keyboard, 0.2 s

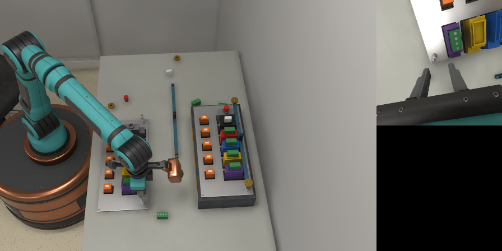R -158 1231 639, 0 100 1, -4 -1 100, 38. Camera 1338, 0 81 59, 100 0 0

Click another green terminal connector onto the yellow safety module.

> d25 f20 s22 e1
